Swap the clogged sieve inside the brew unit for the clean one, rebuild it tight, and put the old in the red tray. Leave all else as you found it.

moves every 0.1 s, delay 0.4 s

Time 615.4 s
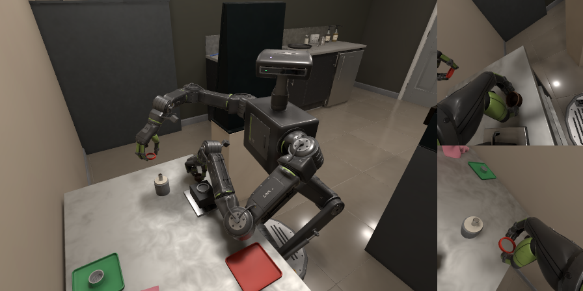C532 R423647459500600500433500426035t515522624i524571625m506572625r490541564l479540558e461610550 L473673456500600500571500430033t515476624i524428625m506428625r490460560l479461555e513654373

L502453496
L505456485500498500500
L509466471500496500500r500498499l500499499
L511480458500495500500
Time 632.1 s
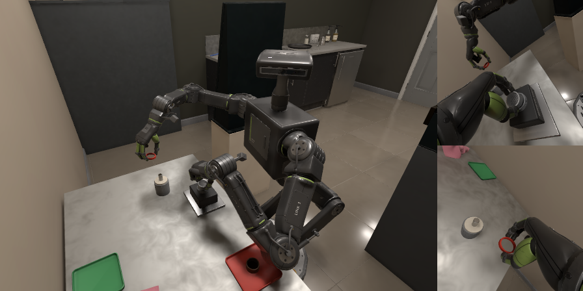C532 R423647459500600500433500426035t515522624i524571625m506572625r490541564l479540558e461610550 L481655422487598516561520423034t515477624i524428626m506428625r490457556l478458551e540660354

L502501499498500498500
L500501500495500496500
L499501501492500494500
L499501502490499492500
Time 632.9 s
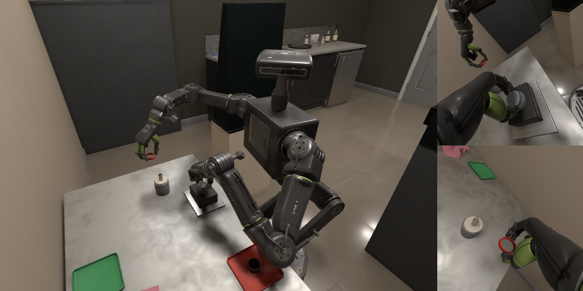C532 R423647459500600500433500426035t515522624i524571625m506572625r490541564l479540558e461610550 L481656422495600506562508422033t515476624i524427626m506428625r490457556l478458551e535657354

hold
L501499499
hold
Lt501492499i499507499m500504499
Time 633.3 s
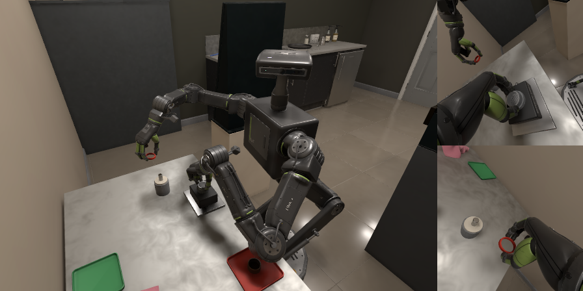C532 R423647459500600500433500426035t515522624i524571625m506572625r490541564l479540558e461610550 L481657422499600501562501422033t516476624i524427626m506428625r490457556l478458551e531655356

Lt500497500i500502500m500501500
Lt500501500i500499500m500499500
Lt500503500i500497500m500497500
Lt500505500i500495500m500495500
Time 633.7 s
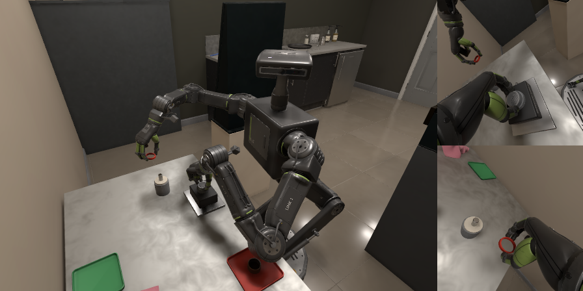C532 R423647459500600500433500426035t515522624i524571625m506572625r490541564l479540558e461610550 L481657422500600500562500422033t516476624i524427626m506428625r490457556l478458551e531655356

Lt500508500i499494500m500493500r500501502l500501504
Li499496500m500496500r500502506l500501503
Lr500501504l501502505
Li500500499l500500503
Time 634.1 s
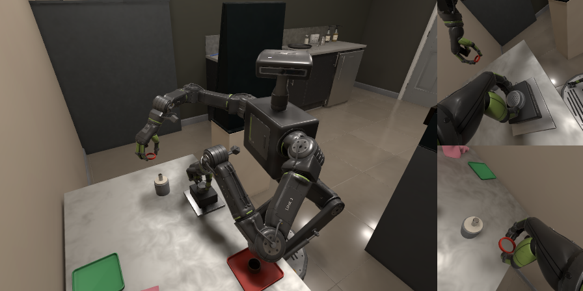C532 R423647459500600500433500426035t515522624i524571625m506572625r490541564l479540558e461610550 L481657422500600500562500422040t516479624i524424626m506425625r490457556l478458551e531655356

L501498500r500500502l500500503
L501497500l500500503
L501491500r500500502l500500502
R503499499 L501482500r500500502l501500501
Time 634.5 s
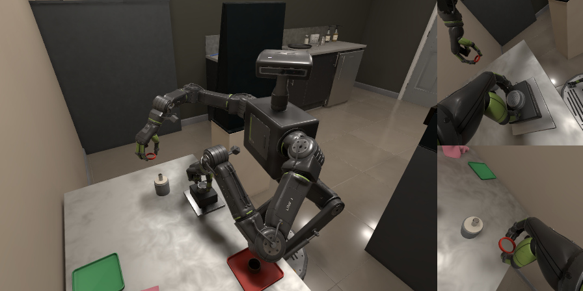C532 R423647459500600500433500426035t515522624i524571625m506572625r490541564l479540558e461610550 L481657422500600500562500422050t515485624i524420626m506420625r490459561l478460556e531655356

R510499494500498500500 L501469497r500500502l501500501
R520499487500496500500 L501458491500499500500
R532499480500494500500 L502458479500495500500r500500501l500501501e494471490
R540498474500493500500 L502466467500491500500r500501501e510470480
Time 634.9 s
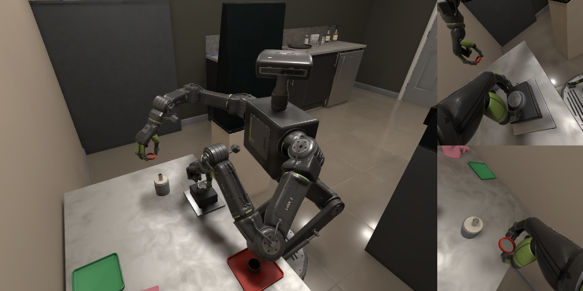C532 R423647459500600500433500426035t515522624i524571625m506572625r490541564l479540558e461610550 L481653422500600500562500422050t516486624i524420625m506420625r490459563l478460558e529652356

R543499471500492500500 L503479457500488500500e524479476
R544500471500492500500 L503491450500487500500r500501501
R544500471500492500500 L503498448500487499500
R544499471500492500500 L502499449499487499500
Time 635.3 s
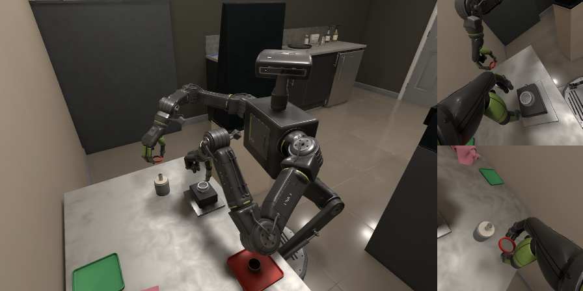C532 R433647453500600500438500422035t515522624i524571625m506572625r490541564l479540558e460610548 L481638416500600500566500425050t516486624i524420625m506420625r490459565l478461559e525644353

R544499472500492500500 L502499449499486500500
R543499473500491499500 L502499449499486500500
R543500473500491499500 L502499450500487500500
R542503474499491500500 L502500450500487500500
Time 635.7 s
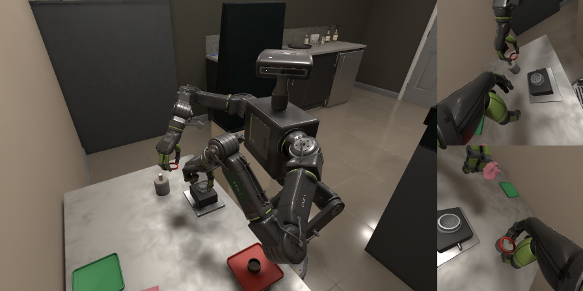C532 R454647438500600500449500414035t515522624i524571625m506572625r490541564l479540558e456608536 L482634391500600500581500441050t516486624i524420625m506420625r490460566l478461560e542638342

R534507479499493500500 L502500450499487500500
R525511485500496500500 L502499450499487500500
R514514493 L502498451499487500500
R505513499 L502498452499487500500
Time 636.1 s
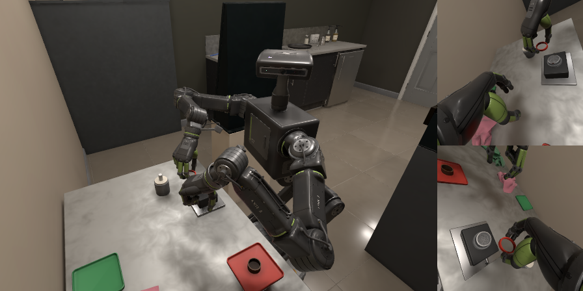C532 R473648426500600500461500408035t515522624i524571625m506572625r490541564l479540558e454607520 L483634368500600501591500459050t516486624i524420625m506420625r490460566l478461560e556636337

R501507501 L502499460499489500500
R500502501 L502499469499491500500
L501499480499494500500
L501499491
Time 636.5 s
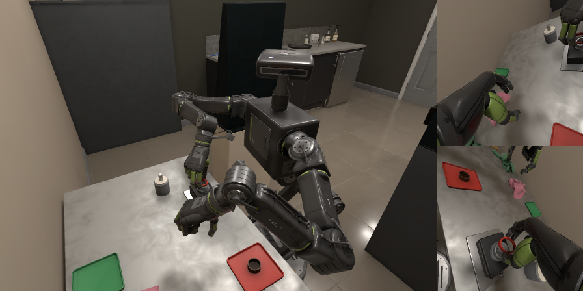C532 R480653421500600500465500407035t515522624i524571625m506572625r490541564l479540558e454609514 L484634349500600501597500476050t516486624i524420625m506420625r490460566l478461560e563634336

L501498498
L501498500
hold
hold
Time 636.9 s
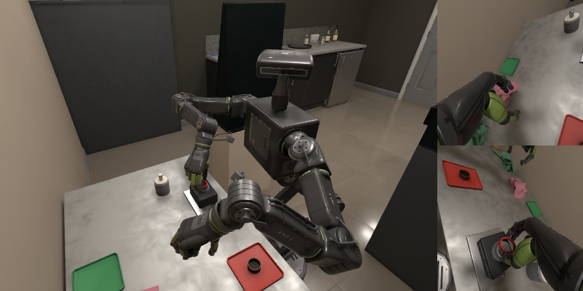C532 R480654421500600500464500407035t515522624i524571625m506572625r490541564l479540558e453610514 L484634336500600500599500487050t516486624i524420625m506420625r490460566l478461560e566632335

hold
R500499502 L500499502
R500499503 L500498503
R500499503 L500498503
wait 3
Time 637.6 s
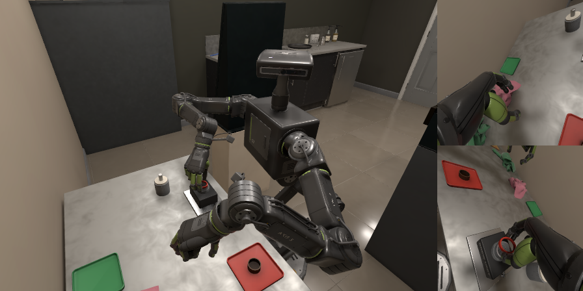C532 R480654421500600500464500407035t515522624i524571625m506572625r490541564l479540558e453610514 L484634336500600500599500487050t516486624i524420625m506420625r490460566l478461560e566632335

R503500504
R504501507
R503502507
R502502505
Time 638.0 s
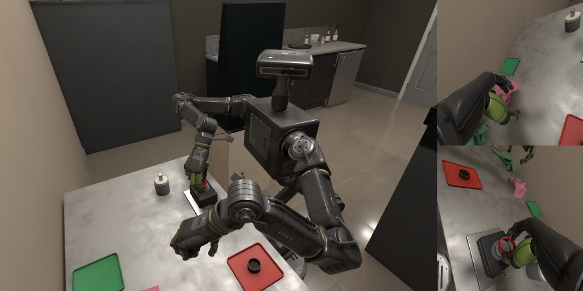C532 R480654422500600500464500407035t515522624i524571625m506572625r490541564l479540558e453610514 L484634336500600500599500487050t516486624i524420625m506420625r490460566l478461560e566632335

hold
R501500501
hold
hold
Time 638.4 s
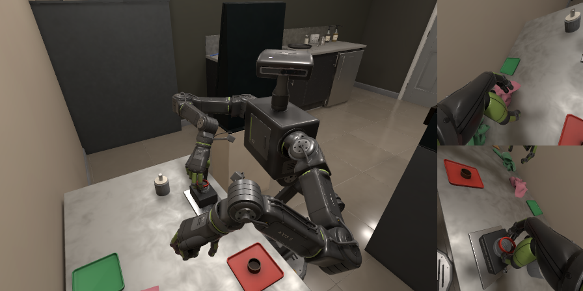C532 R481655424500600500464500407035t515522624i524571625m506572625r490541564l479540558e453611516 L484634336500600500599500487050t516486624i524420625m506420625r490460566l478461560e566632335

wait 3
Rt499500500i500499500
Rt500501500i500500501
Rt500498500i500502500m500502500
Rt500496500i500504500m500505500
hold
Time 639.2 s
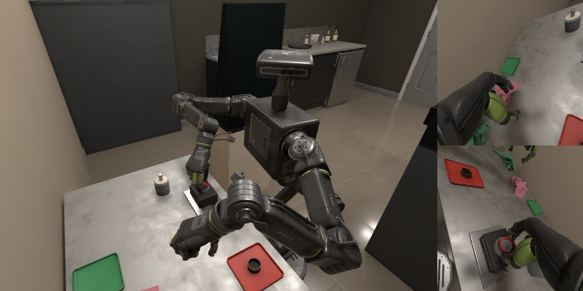C532 R481656424500600500464500407035t515522624i524571625m506572625r490541564l479540558e453611516 L484634336500600500599500487050t516486624i524420625m506420625r490460566l478461560e566632335

Ri500503500
Ri500502500r500500501l500500501
Rt500499500
hold
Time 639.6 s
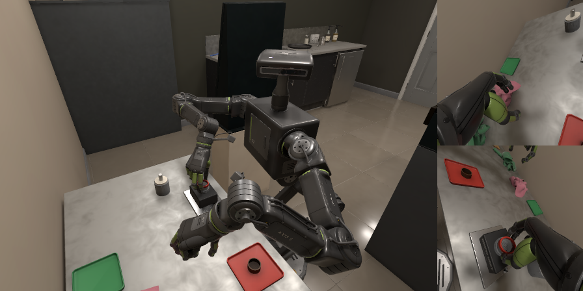C532 R481656424500600500464500407039t515520624i524573625m506574625r490541564l479540558e453611516 L484634336500600500599500487050t516486624i524420625m506420625r490460566l478461560e566632335

hold
hold
hold
hold
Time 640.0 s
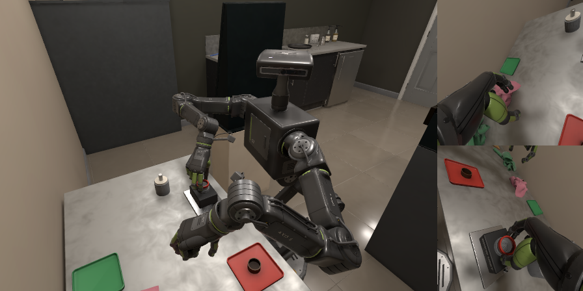C532 R481656424500600500464500407045t515517624i524577626m506577625r490541565l479539559e453611516 L484634336500600500599500487050t516486624i524420625m506420625r490460566l478461560e566632335

hold
R501500501
hold
R501501501
R500502501
R500502501
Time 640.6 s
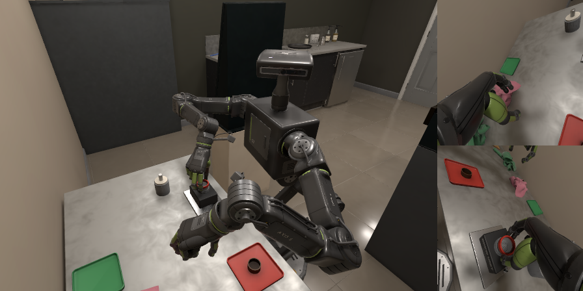C532 R481656424500600500464500407045t515516624i524577626m506577625r490541565l479539559e453611516 L484634336500600500599500487050t516486624i524420625m506420625r490460566l478461560e566632335

R500502501t501500500
hold
R501500501t501501500
hold
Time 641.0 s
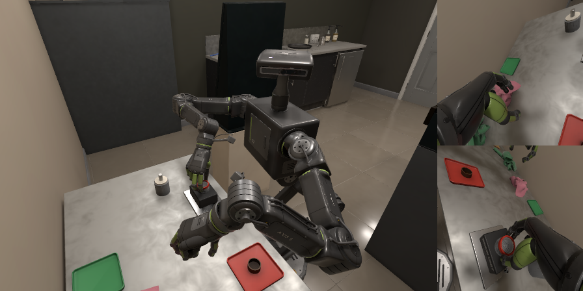C532 R481657424500600500464500407046t515516624i524577626m506577625r490541565l479539559e453612516 L484634336500600500599500487050t516486624i524420625m506420625r490460566l478461560e566632335

hold
hold
R501501501
R501503501
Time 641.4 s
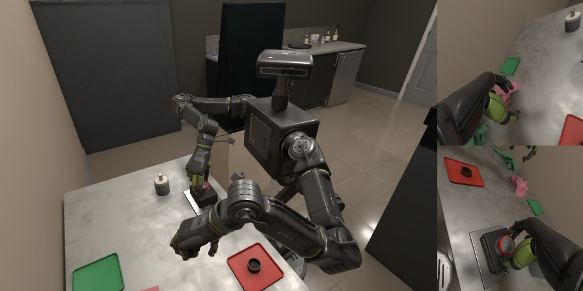C532 R481657424500600500464500407046t515516624i524577626m506577625r490541565l479539559e453612516 L484634336500600500599500487050t516486624i524420625m506420625r490460566l478461560e566632335

R500503501
R500502502t500495500i499506499m500506500
Rt500491500i499509499m500508500
R501499501
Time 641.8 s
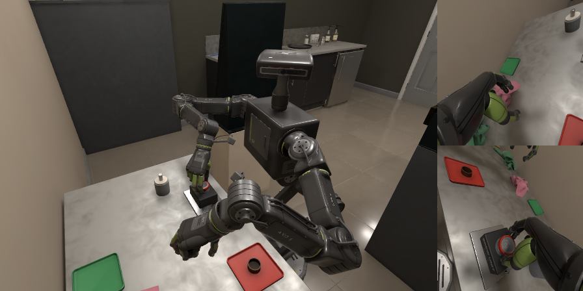C532 R481658424500600500464500407046t515516624i524577626m506577625r490541565l479539559e453613516 L484634336500600500599500487050t516486624i524420625m506420625r490460566l478461560e566632335

Rt500496500i500503500
hold
hold
hold
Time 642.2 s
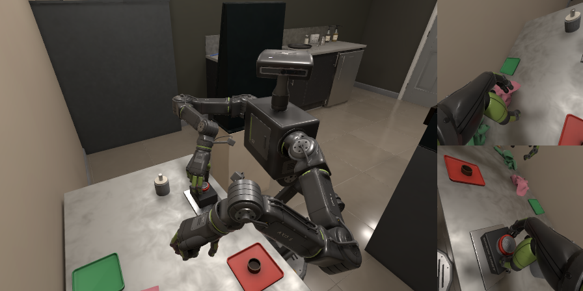C532 R481659424500600500464500407060t515509624i523585625m506584625r490541565l479539559e453613516 L484634336500600500599500487050t516486624i524420625m506420625r490460566l478461560e566632335

Rt500492500i500508500m500508500r500499501
R500497501
R500491501
R499484502
R492479504m500501500
R482477507500502500500
R468484511500507500500
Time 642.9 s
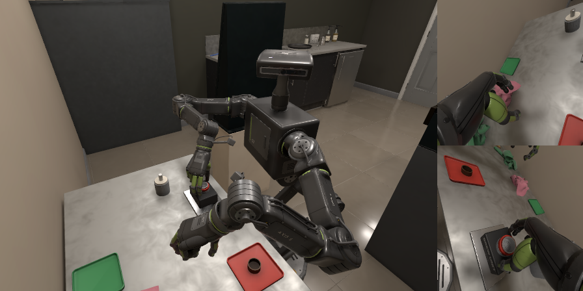C532 R481659424500600500464500407074t515502624i523592625m506591625r490540566l479540559e453613516 L484634336500600500599500487050t516486624i524420625m506420625r490460566l478461560e566632335

R458491514500511500500
R454497516500512500500e502499523
R454499516500511500500e503499519
R454500515500510500500
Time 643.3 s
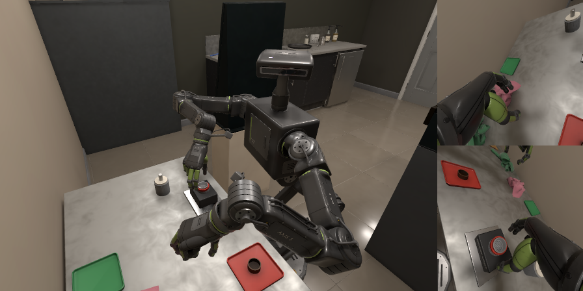C532 R475650425500600500462500407078t515500624i523593625m506593625r490540566l479540559e454608521 L484634336500600500599500487050t516486624i524420625m506420625r490460566l478461560e566632335

R455500515500510501500
R461500514500509501500
R468500511500507500500
R478499508500505500500
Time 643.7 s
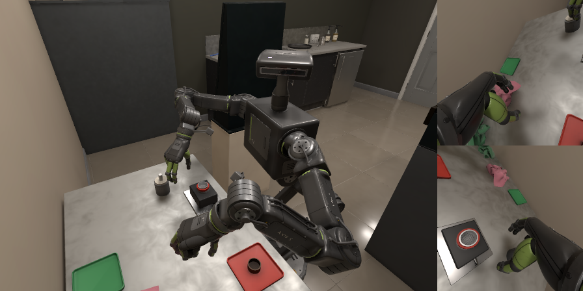C532 R455649432501600500447501415078t515500624i523593625m506593625r490540566l479540559e455608530 L484634336500600500599500487050t516486624i524420625m506420625r490460566l478461560e565633335

R488499505499503501500
hold
hold
hold
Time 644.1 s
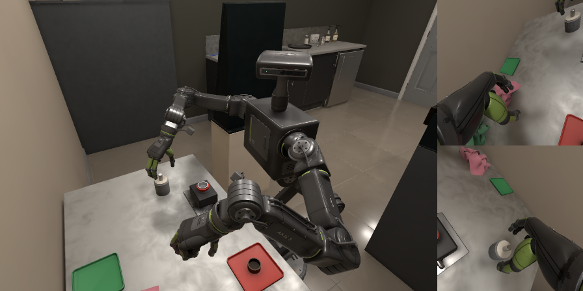C532 R440649436501600500438501422078t515500624i523593625m506593625r490540566l479540559e455609532 L484634336500600500599500487050t516486624i524420625m506420625r490460566l478461560e565632335

R500499501
hold
hold
hold
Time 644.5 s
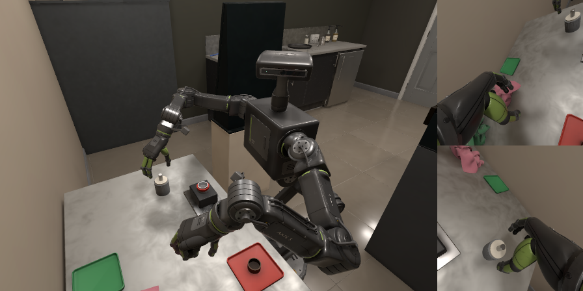C532 R436649437500600500436500424078t515500624i523593625m506593625r490540566l479540559e456609533 L484634336500600500599500487050t516486624i524420625m506420625r490460566l478461560e565632335

R501510502t500506500i500494500m500495500
R501521502
R500528502m500495500
R500530501500501500500t500505500i500496501r500500499
R500526502t500505500i501494500m500496500
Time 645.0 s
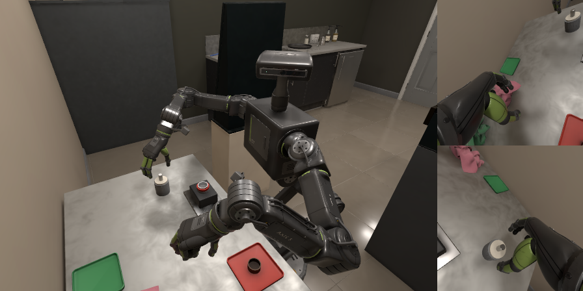C532 R436651437500600500436500423076t515501624i523592625m506592625r490540566l479540559e456610533 L484634336500600500599500487050t516486624i524420625m506420625r490460566l478461560e565632335

R501518501t500505500m500495500
R501512502t500505500i500495500m500495500
R501508501t500505500i500496500m500495500
R500505501t499500500i500499500m500498500r500500501
